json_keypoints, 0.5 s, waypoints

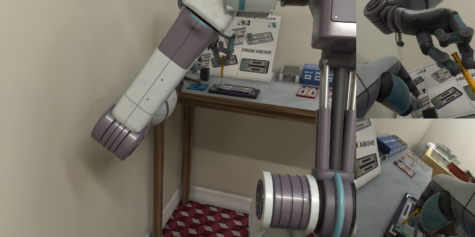R 630 250 935, -6 -7 -100, -16 -98 8, 0, tips 25 47 153, 24 70 155, 9 56 79. L 706 349 905, 88 -31 -36, -41 -10 -91, 0, tips 22 -45 154, 25 -71 155, 9 -55 93. Base. Camera -818 214 1254, 92 13 -37, 15 -99 3
{"right": {"points": [637.8, 258.9, 1054.6, 631.8, 259.9, 934.4, 628.6, 240.2, 936.0], "thumb": [24.8, 46.5, 153.2], "index": [24.3, 70.3, 155.0], "middle": [9.1, 55.5, 78.7]}, "left": {"points": [601.0, 386.2, 948.3, 702.3, 347.6, 896.0, 710.5, 349.7, 914.1], "thumb": [22.0, -45.3, 153.7], "index": [24.6, -70.9, 155.0], "middle": [8.6, -54.5, 92.6]}, "base": [0.0, 0.0, 0.000]}

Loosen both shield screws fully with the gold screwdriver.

{"right": {"points": [639.4, 261.2, 1058.6, 633.7, 262.1, 938.4, 630.1, 242.5, 940.0], "thumb": [24.6, 54.5, 150.3], "index": [25.4, 61.5, 152.0], "middle": [9.1, 55.6, 79.3]}, "left": {"points": [600.0, 385.9, 948.8, 701.4, 347.8, 896.2, 709.8, 349.9, 914.9], "thumb": [21.8, -45.4, 153.7], "index": [24.3, -71.7, 155.0], "middle": [8.6, -54.2, 92.8]}, "base": [0.1, 0.5, 0.000]}
